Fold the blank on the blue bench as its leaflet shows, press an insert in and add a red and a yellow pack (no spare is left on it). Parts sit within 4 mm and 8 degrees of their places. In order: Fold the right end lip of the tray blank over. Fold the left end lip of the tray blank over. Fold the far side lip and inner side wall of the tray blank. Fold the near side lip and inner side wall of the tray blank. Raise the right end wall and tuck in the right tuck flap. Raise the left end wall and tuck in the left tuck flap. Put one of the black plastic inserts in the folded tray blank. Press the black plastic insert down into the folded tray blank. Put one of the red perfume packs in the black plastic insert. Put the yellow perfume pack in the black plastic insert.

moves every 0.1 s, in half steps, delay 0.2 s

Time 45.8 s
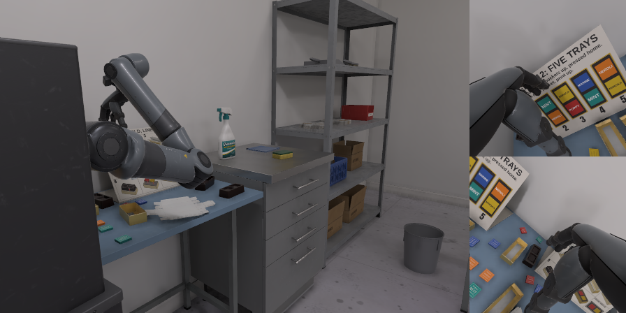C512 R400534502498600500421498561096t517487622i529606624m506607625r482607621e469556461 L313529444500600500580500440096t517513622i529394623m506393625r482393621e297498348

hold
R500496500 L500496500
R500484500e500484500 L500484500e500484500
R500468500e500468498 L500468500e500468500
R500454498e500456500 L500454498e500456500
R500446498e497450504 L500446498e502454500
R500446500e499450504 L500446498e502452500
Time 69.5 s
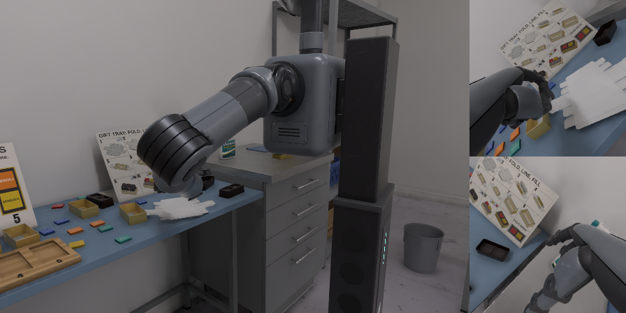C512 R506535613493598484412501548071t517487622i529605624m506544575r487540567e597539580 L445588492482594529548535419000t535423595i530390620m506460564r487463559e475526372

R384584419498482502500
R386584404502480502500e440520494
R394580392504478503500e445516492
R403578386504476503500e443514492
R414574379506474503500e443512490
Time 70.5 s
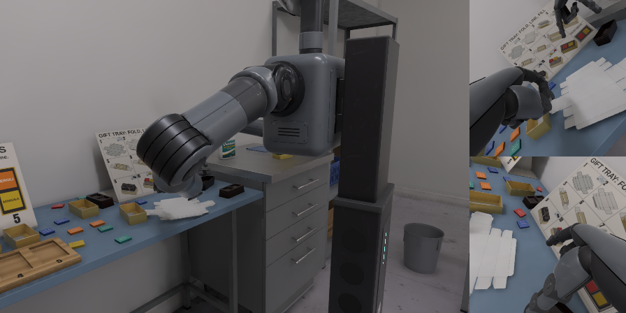C512 R451579559499599487400500507071t517487622i529605624m506544575r487540567e565548578 L445588492482594529548535419000t535423595i530390620m506460564r487463559e475526372

R483550403509474505500e465500489
R489542416508478503500e469498492
R494536426506480503500e473498492
R498530443506484503500e481498493
R502526454504486503500e485498494
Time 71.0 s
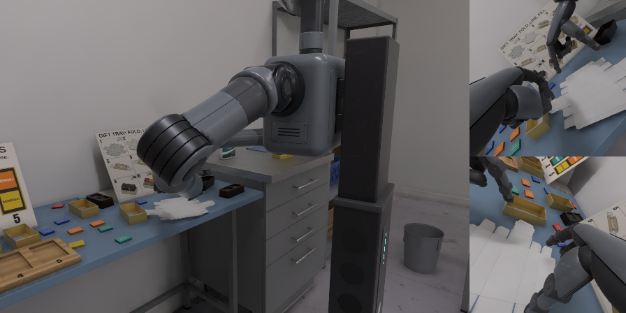C512 R446592534499600495401498485071t517487622i529605624m506544575r487540567e554547575 L445588492482594529548535419000t535423595i530390620m506460564r487463559e475526372

R502516470504490503500e490498497
R502510482e494498499
R501504492500498500500e498500500
hold
hold
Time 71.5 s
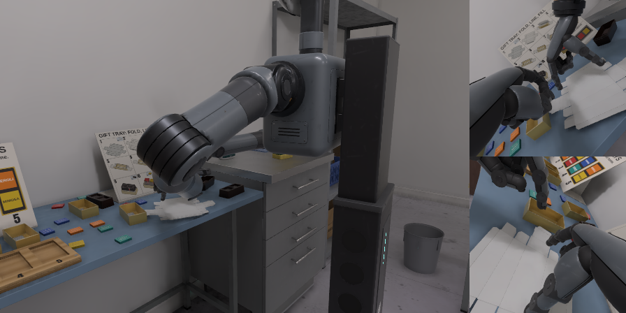C512 R446597524497600498403497475071t517487622i529605624m506544575r487540567e550547574 L445588492482594529548535419000t535423595i530390620m506460564r487463559e475526372

R502518500t500502501i499494502
R504536501502498500500t500505501i499493501
R504540499t500504501
R502532500t500504501
R500526500t500504501
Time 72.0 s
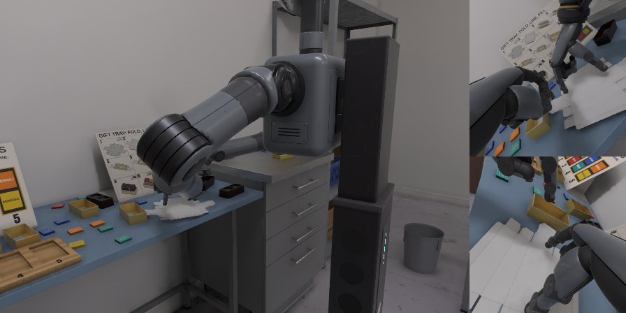C512 R446602524498600499403497474064t517491623i528599625m506544575r487540567e550548573 L445588492482594529548535419000t535423595i530390620m506460564r487463559e475526372

R500520500
Rt500502500
R502506500500498500500
R505506507500488500500i500499501
R510506516500476500500
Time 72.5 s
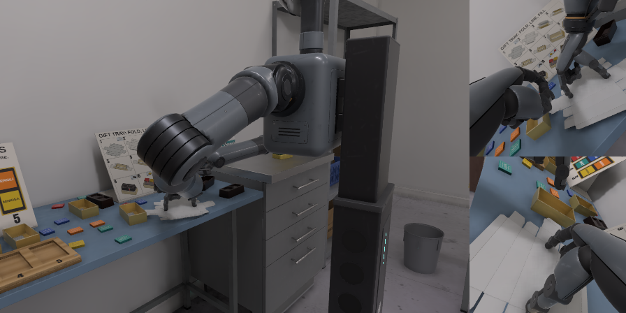C512 R446607524497600499403497474061t517493623i528598624m506544575r487540567e551550571 L445588492482594529548535419000t535423595i530390620m506460564r487463559e475526372

R511506522500470500500t499502501
R511506524498468500500
R511506524498468500500t498502500
R511506524500468500500
R511508522500468500500t499507501i500494501m500500499r500500499
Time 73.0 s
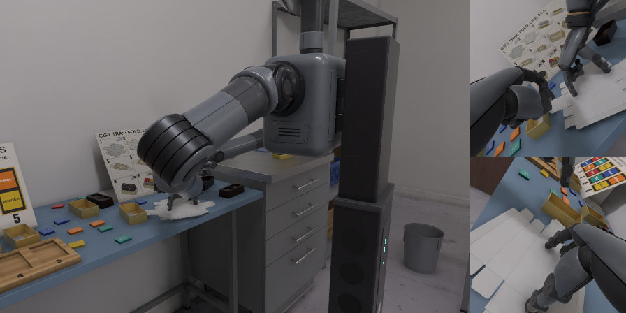C512 R448607527498600498411497455060t518494624i528598625m506544575r487540567e550544577 L445588492482594530548535419000t535423595i530390620m506460564r487463559e475526372

R513508522500468500500t499512502i499488502m500500497r500500497
R513508522500468500500i499489501
R513510524500466500500t499505501i500494501m500500497r500500497
R511512522500466500500t498501500i500499500m500500497r500500497
R511512522498470500500t498497499i501503499m500500497r500500497
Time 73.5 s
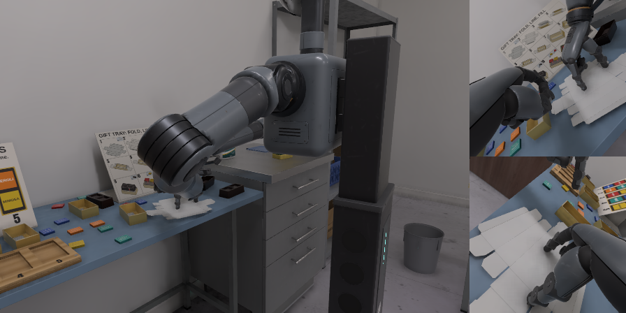C512 R452606532498600498429497429047t519503625i527589626m506544572r487540564e548535581 L445588491481594530548535419000t535423595i530390620m506460564r487463559e475526372

R508512515498480500500t497494499i500504499m500500497r500500497
R505510509t498493499r500501498
R503496505t498490498i501506499m500500506r500500506
R505482509t499496498i500500499e507484511 L501502506
R513476524496498501500t499504498i499494496 L518510529
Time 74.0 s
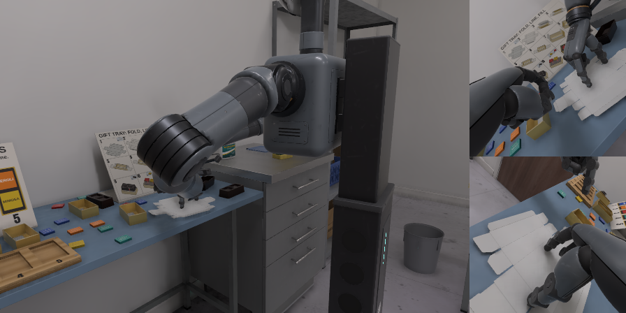C512 R453606535499600498443498418052t518500625i528593626m506544568r487541560e546532582 L445588492482594530548535419000t535423595i530390620m506460564r487463559e475526372

R523480541494496503500t500511494i499489491 L535520553
R529488554494496503500t500514488i499487486 L543524567
R530494559494494503500t500513486i499488488 L547524571e494572556
R529498556494494503500t500511490i499489493 L543526569e498568558
R529502556494494503500t500510495i499490498 L543528569e504566561
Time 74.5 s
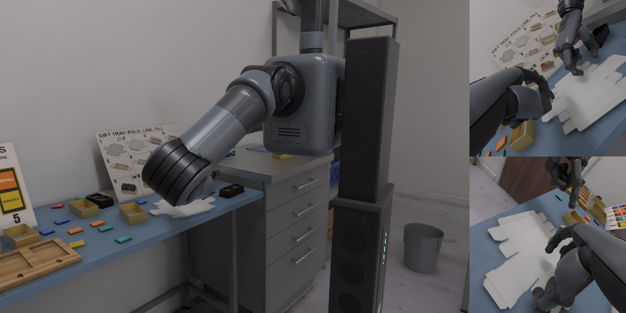C512 R458602545497600494445493417035t517510615i527580614m506544574r487540567e552529586 L452592503482594529548535419000t535423595i530390620m506460564r487463559e474537379

R529504556495494503500t500510498i499490499 L543530567e509562564
R529506554495496503500t500511499i499488499 L543530567e511556564
R529512552494496503500i499489500 L544532565e516552563
R526518548494496503500t500506500i499495500 L542534562e520548563
R516514528t500505500i500497500 L540542560e524542562
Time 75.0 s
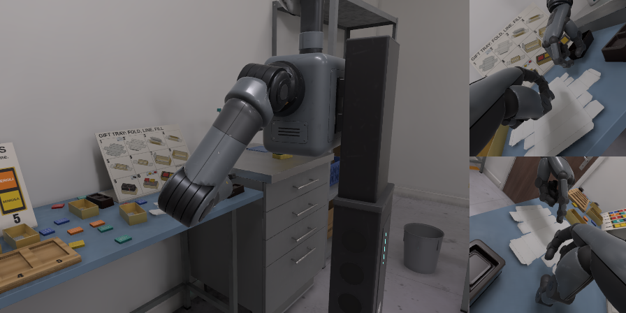C512 R466603559494599489450487415011t517526608i525563609m506544574r487540567e561529589 L464600521482594529548535419000t535423595i530390620m506460564r487463559e475554396

L535544553e523536556
R500500500t501502497i499491496m500500499r500500498 L522528531e516520532
Rt500498500i500499500m500500501r500500499 Le507506509
Rt500500501i500501500r500500501
Rt501507498i500497498m500500499r500500499
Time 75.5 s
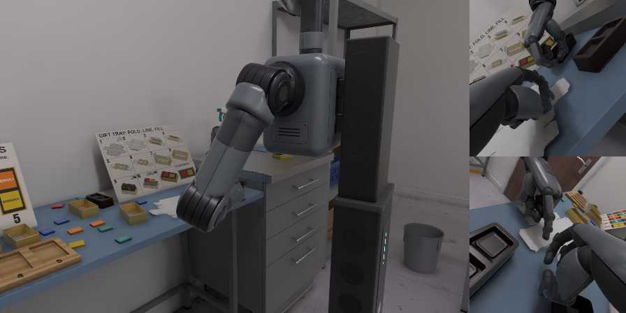C512 R469605565493599486451484414000t518533606i525554607m506544574r487540566e563530589 L472609534481594529548535419000t535423595i530390620m506460564r487463559e480564410

Rt500503500i500502501m500501500r500500501
Rm500500501
R497496494500506500500t499493501i501510502m500500501r500500501 L482496483498504498500
R494490483500516498500t499488501i501513500 L452488455492514497500
R492488473502526498500t500486501i501515500 L426482433489520494500e423422441
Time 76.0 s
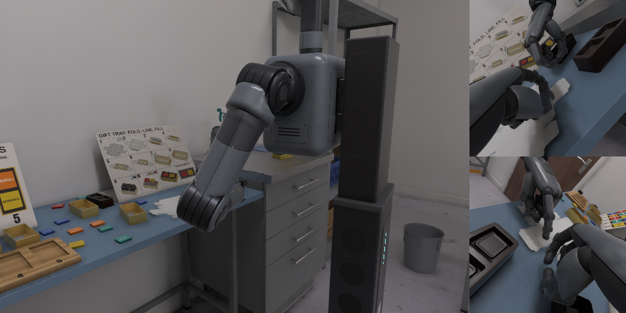C512 R469605564493599486451484414000t518535607i525557609m506544575r487540567e563530589 L472609533482594529548534419000t535423595i530390620m506460564r487463559e481564410

R490492468502528498500t500489501 L419486426487522492500
R490498468500528500500 L419492426485524492500
R490500470500528500500t500497500 L419494428485524494500
R490506468502530500500 L421498431485522494500
R490510470502530500500 L423506431485522494500
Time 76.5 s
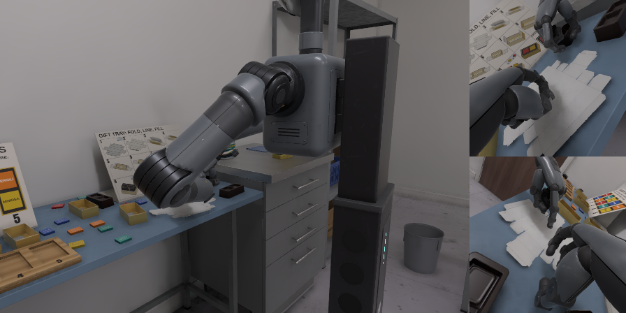C512 R466603558491599489434486426022t517520608i526573609m506544575r487540567e567528590 L455607517491597522534524409000t535423595i530390620m506460564r487463559e464545397

R493510477500522500500e504504499 L437506445489518494500
R498506488500510500500 L468502471
L493502493
R502500500
hold
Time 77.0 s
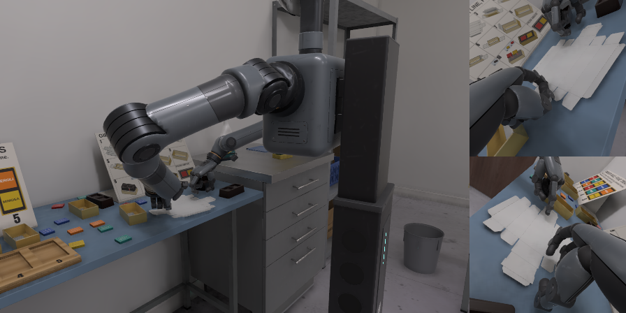C512 R464605552490599492420487442024t517519608i526574609m506544575r487540567e568528590 L438607502498599513520513403000t535423595i530390620m506460564r487463559e454522393

Rt504502501i500503502m500500501
Rt525514504i501518507m500502516r500499506
Rt544536497i504545503m500527543r500509533
Rt546555482i506556491m500578543r497550552
Rt524564467i505547481m500598514r492593530
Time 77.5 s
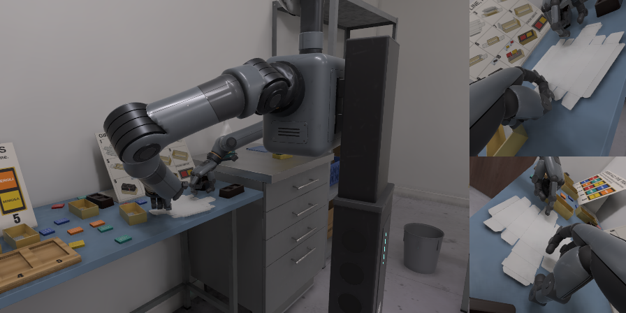C512 R464605552490599492420487442023t533525612i527585615m506544586r487539571e568528590 L438608502498599513520513403000t535423595i530390620m506460564r487463559e454522393

Rt499552468i502520489m500581482r491593496
Ri501508493
Rt490510494i500501499m500511490
Rt494498505i499494505m500479514r501495504
Rt492489513i498485513m500421518r505447521
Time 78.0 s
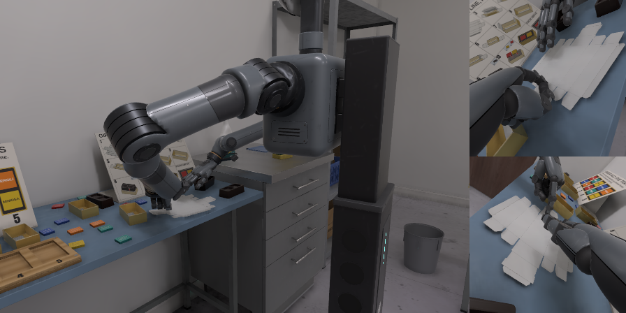C512 R464605552490599492420487442029t564600576i533639600m506651604r479641601e568528590 L438608502498599513520513403000t535423595i530390620m506460564r487463559e454522394

Rt485483516i498480515m500394480r509404498
Rt477484513i498479514m500419444r507410456
Rt483488507r503450443
Rt490495501m500496474
Rt497495502i500496502m500501493
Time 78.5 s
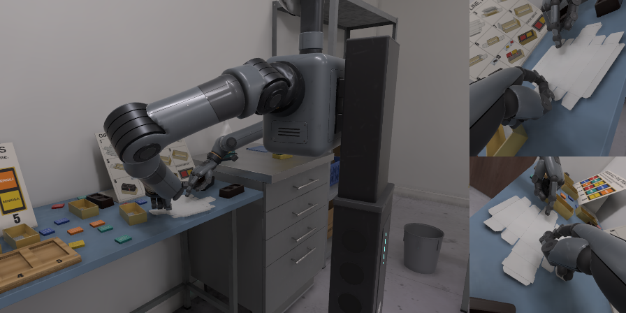C512 R464605552490599492420487442000t542583593i530616618m506540580r487539585e568528590 L438608502498599513520513403000t535423595i530390620m506460564r487463559e454522393

Rt498497502m500500497r500501494
R500508500t498498501m500500498 L500504500
R500522500 L500512500
R502528500 L502518500
R500524500 L502516502
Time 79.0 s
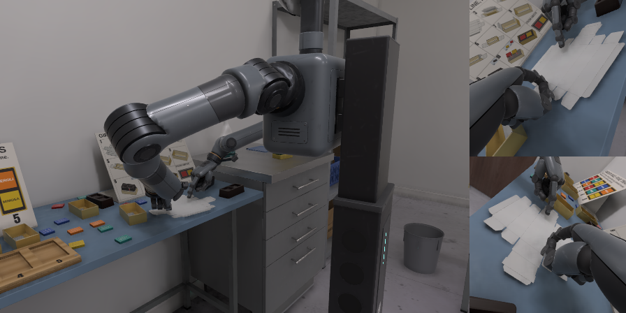C512 R464606552490599492420487442000t535577595i530610621m506540565r487538560e568528590 L438608502498599513520513403000t535423595i530390620m506460564r487463559e454522394

R498516500 L500510502
R500508500 L500506498
R499506506500494498500 L510506499498494500500
R494506517500482498500 L528506500498482500500i500501501
R487504524502472498500i500499500 L542506502498472500500e537550481
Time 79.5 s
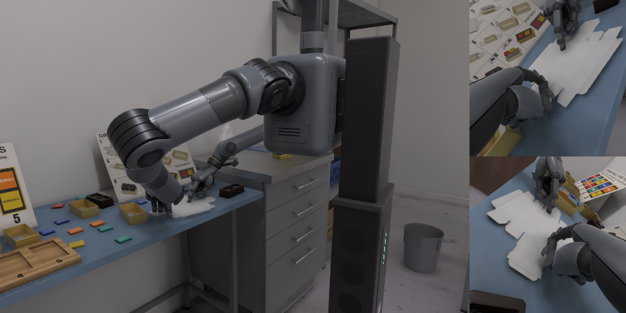C512 R464610552489599491420486441000t535577595i530611620m506540564r487538559e567531589 L439611502498599513520514403000t535423595i530389620m506460564r487463559e454525394

R484502526502468498500 L546506502498468500500
R485502524502468498500i500497501 L546504506498468500500i500504502
R485504522500470498500i500495502 L547504509498470500500
R483502520500470498500 L549504509498470500500
R483502520502470498500i499494502 L547504509498468500500
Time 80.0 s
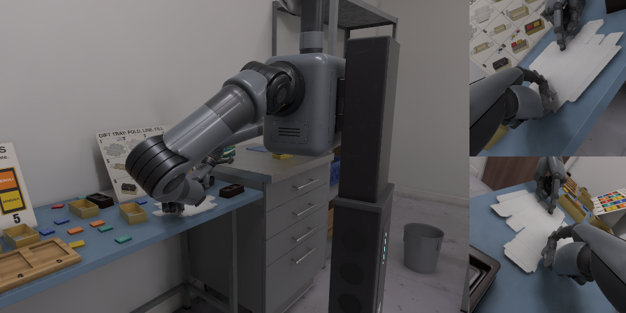C512 R461610557492599489438486423000t535577595i530613619m506540564r487538559e559531587 L449611503495599512544513411000t535423595i530387620m506460564r487463559e463537390

R488502514502476498500i499494502 L537504509498476500500
Ri499493502 L518504504498488500500
R497492504 L506496501i500505502
R499472504502500500500e504480513 L502482498
R503460505 L507474511500502500500i500505501
